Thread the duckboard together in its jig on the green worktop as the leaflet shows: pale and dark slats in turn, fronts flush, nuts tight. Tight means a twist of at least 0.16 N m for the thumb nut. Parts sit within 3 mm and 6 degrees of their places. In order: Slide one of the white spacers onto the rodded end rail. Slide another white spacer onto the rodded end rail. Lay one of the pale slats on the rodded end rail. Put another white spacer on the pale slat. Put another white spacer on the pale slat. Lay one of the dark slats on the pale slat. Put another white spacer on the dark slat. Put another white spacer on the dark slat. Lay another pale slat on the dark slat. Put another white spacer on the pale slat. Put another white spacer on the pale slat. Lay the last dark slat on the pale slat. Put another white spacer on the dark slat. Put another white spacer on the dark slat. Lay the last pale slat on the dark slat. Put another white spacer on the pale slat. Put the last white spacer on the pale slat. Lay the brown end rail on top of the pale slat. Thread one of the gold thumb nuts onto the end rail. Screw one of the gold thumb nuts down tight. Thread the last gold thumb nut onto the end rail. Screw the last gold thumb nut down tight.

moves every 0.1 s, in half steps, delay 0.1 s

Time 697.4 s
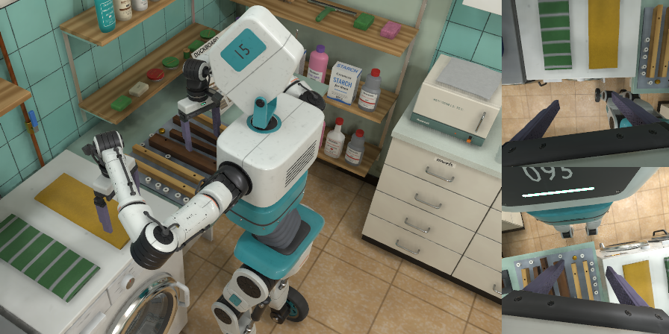C545 R473785564507599490423499436102e503734634 L418787486498600500542500591128e455735422

R526556506489530492500 L517566431498478501500
R523556504487530493493 L516572430498476501500
R520554503487530493500 L517570431499476498500
R516552500487530493492 L515568432499478498500
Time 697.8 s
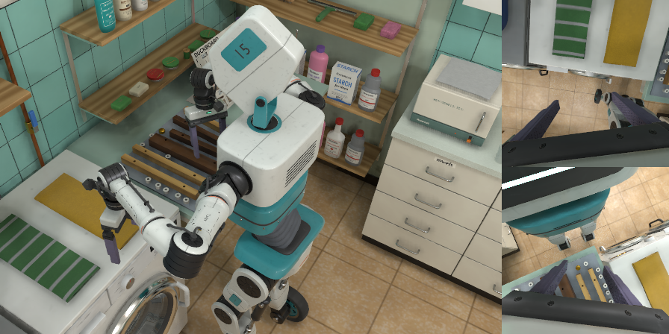C545 R479798565509597478409499458087e508742643 L422804469498600500523501597128e473734416

R511550499485532494500 L513568433498478501500
R509550500486532496493 L514570435498478501500
R506550499486530496500e533532527 L514568435498478501500
R503550498487530498492 L513566433498478501500
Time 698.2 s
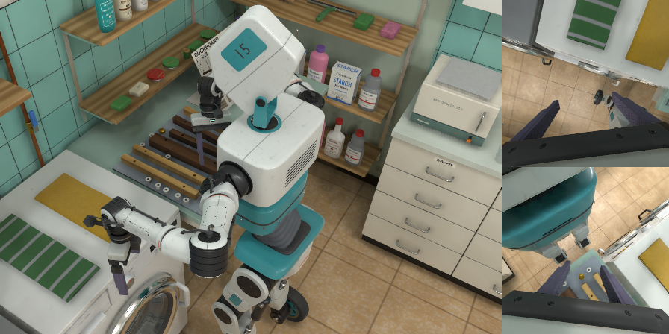C545 R481808564506595468402499478072e515751650 L425817457498600500509500600128e485732415

R500548500486530499500 L511558441498480501500
R497546499486530499500 L508544457497484499500
R497534499491522500500 L504526475497490499500
R497514499496510500500
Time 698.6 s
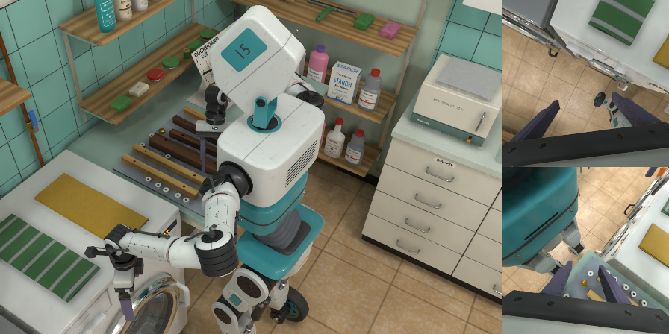C545 R481820564498590457400500503064e523759655 L428831444499600499493501600128e490731415

hold
R500500500
R501500502500500500493
R498512501497508502500
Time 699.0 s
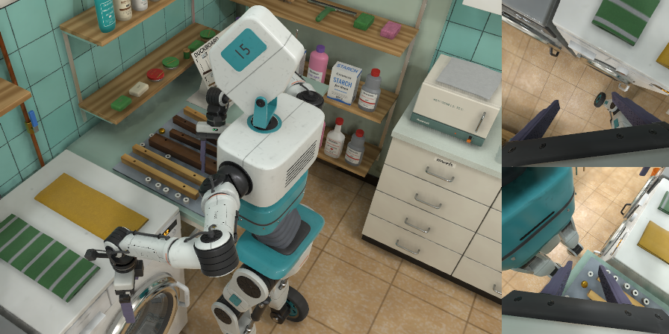C545 R481821564497590456400500506064e525761656 L427831443499600498492502600128e490731415

R494532501492520502485
R490544503488528502500
R485546506485532502478
R483544507486532503500
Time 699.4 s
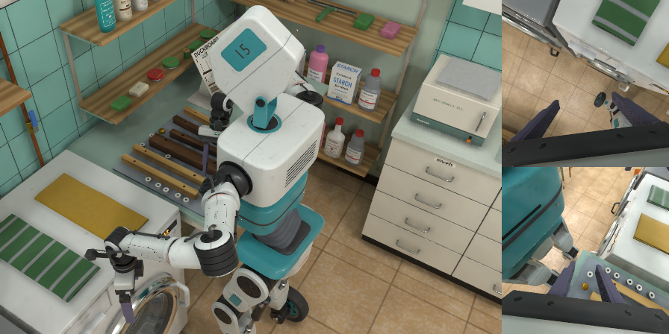C545 R479828564488586450402499522042e530765658 L428831443499600498492502600128e490731415

R483544510487530505492
R482544512487530505500
R481542515488532507497e541530505
R483536514490526506500
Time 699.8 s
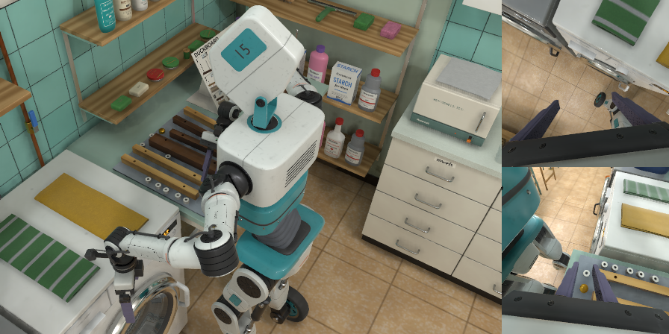C545 R475838567473580446410500544031e539774660 L428831443499600498492502600128e490731415

R488524511493518504500
R492512507497510502500
R498504501499504503500
hold
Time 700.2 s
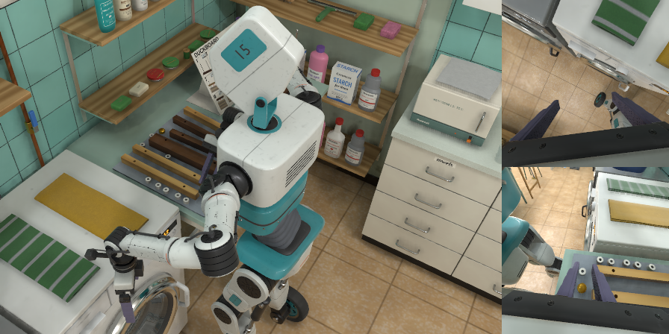C545 R473842568465577446416500555031e545778660 L428831443499600498492502600128e490731415

hold
R500502500
R499508498
R497516495499500498500
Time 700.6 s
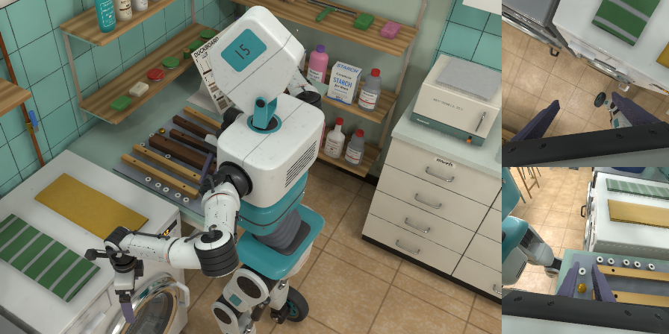C545 R473843568464576447416499555031e545779660 L428831443499600498492502600128e490731415

R499524489
R498532488
R497536490
R498534492
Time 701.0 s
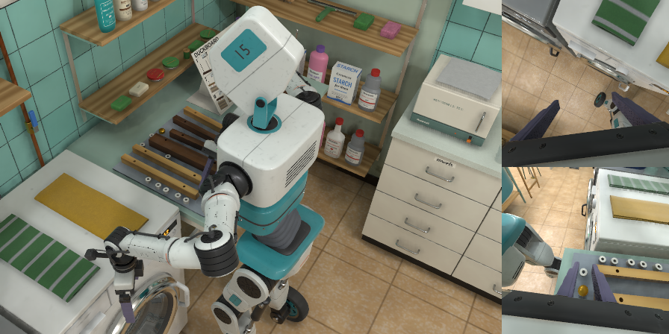C545 R472849566465577446416500555031e543782659 L428831443499600498492502600128e490731415

R499532494
R498528497
R499524498
R499522498e493504495
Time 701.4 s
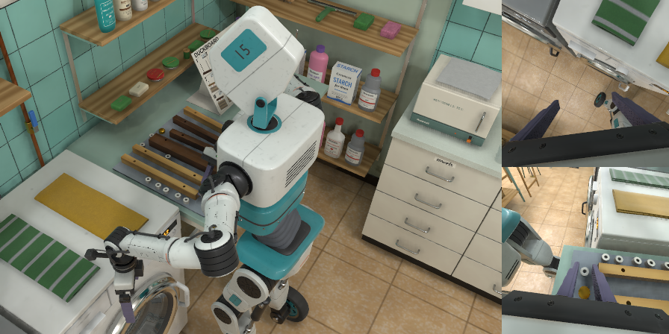C545 R472855565465577446416500555031e542786658 L428831443499600498492502600128e490731415

R499518498
R498512501
R500506500502500499500
hold
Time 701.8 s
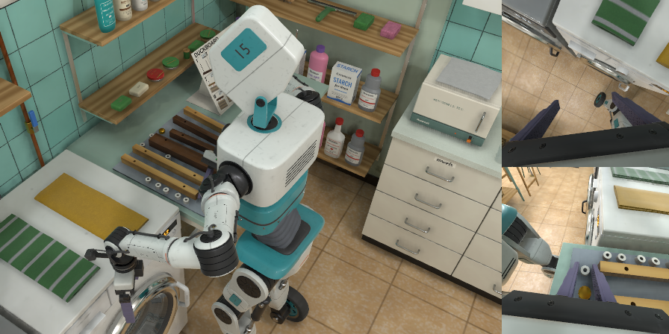C545 R472859565465576446416500555031e541788657 L428831443499600498492502600128e489731415

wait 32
R500500500
R500498500500500500469
hold
hold
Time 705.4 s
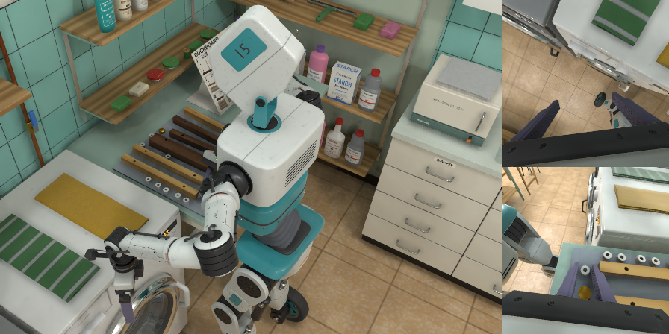C545 R472859565465577447416500555031e541788657 L428831443499600498492502600128e489731415

hold
hold
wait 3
R500482500
R499462503
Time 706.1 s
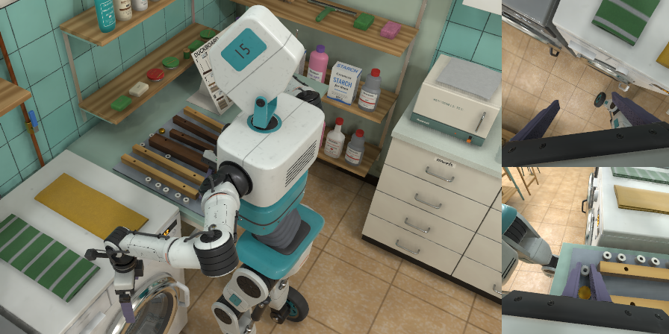C545 R472858565465577447416500555020e541787657 L428831443499600498492502600128e489731415

R495446516500506500500
R489438529500510500500
R481442547500516500500
R473452563500522500500
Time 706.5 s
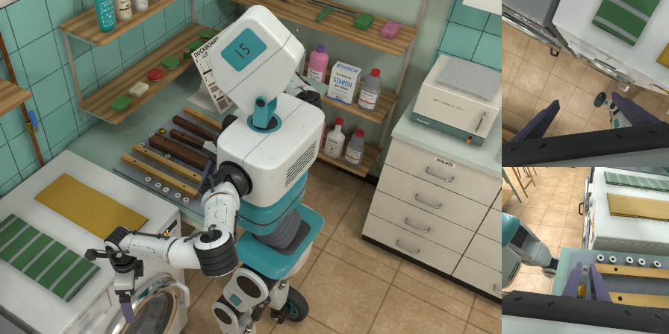C545 R471849567463577448418500557020e543782659 L427831443499600498492502600128e489731415

R475456571500524500500
R479454573500524500500
R482452574500524500500e544462510
R484452575500524500500
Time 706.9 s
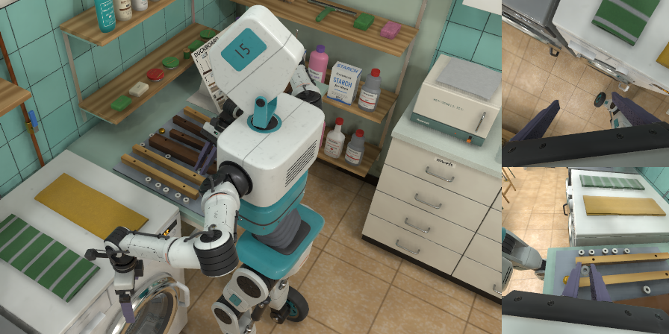C545 R466838581455577455428500570020e552775662 L428831443499600498492502600128e489731415

R489456575500524500500
R494458576500524500500
R499456576500524500500
R503454576500524500500
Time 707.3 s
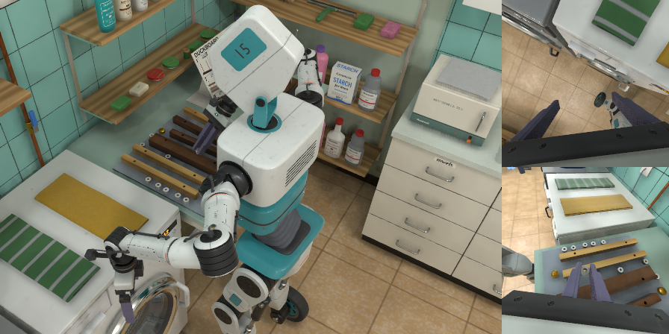C545 R463827599447577464444500583020e562769662 L428831443499600498492502600128e489731415

R509454575500526500500
R516452574500526500500
R521452571500524500500
R525454571502524499500
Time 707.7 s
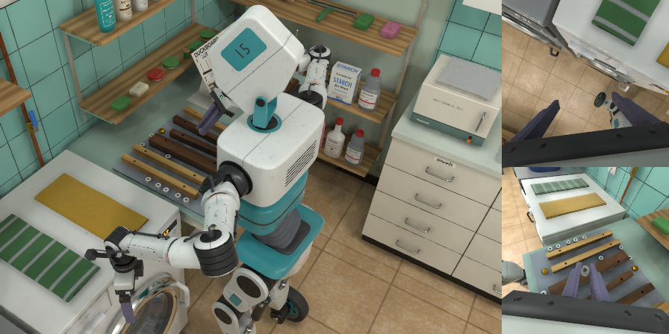C545 R464818614441577474459500591020e574764661 L427831443499600498492502600128e489731415

R529454569502526499500
R532452567500526500500
R538452564500526500500
R544452563500526500500
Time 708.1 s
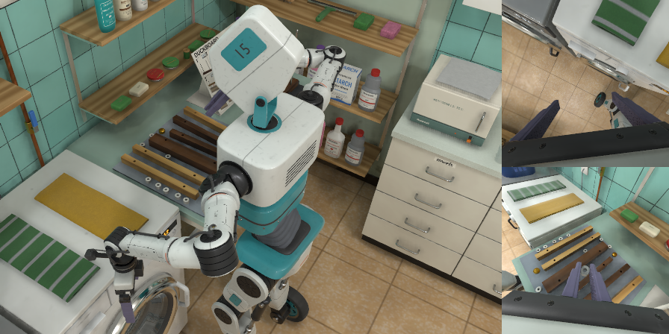C545 R471805631437577487480500598020e586762657 L427831443499600498492502600128e489731415

R548450558500526500500
R550450553499526498500
R552450549501526497500
R553450546502526499500
